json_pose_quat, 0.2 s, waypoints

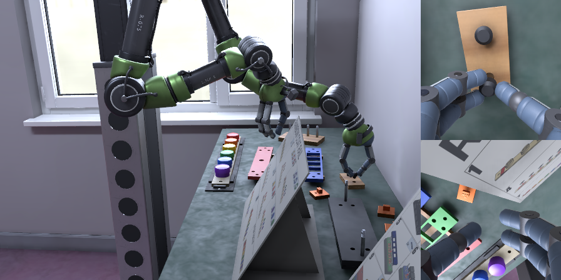R 330 -113 216, 0 1 -100, -66 -75 -1, 18, tips 0 -18 145, 12 17 146, -12 17 146. L 577 10 51, -1 0 -100, 100 -6 -1, 9, tips 0 13 145, 12 -13 147, -12 -13 147. Base. Camera 344 -1293 557, -16 94 -29, 99 15 -5
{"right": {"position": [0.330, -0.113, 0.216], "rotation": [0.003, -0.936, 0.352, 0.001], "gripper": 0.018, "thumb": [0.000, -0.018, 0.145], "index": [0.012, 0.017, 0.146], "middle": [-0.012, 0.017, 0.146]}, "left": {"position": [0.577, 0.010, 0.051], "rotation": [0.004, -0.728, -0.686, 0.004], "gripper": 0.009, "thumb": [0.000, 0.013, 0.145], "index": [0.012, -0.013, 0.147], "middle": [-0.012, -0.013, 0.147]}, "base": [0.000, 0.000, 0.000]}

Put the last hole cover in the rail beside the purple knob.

{"right": {"position": [0.330, -0.113, 0.217], "rotation": [0.002, -0.937, 0.348, 0.001], "gripper": 0.019, "middle": [-0.012, 0.018, 0.146]}, "left": {"position": [0.562, 0.026, 0.112], "rotation": [0.004, -0.671, -0.742, 0.005], "gripper": 0.000, "thumb": [0.000, 0.008, 0.144], "index": [0.012, -0.008, 0.146], "middle": [-0.012, -0.011, 0.146]}}
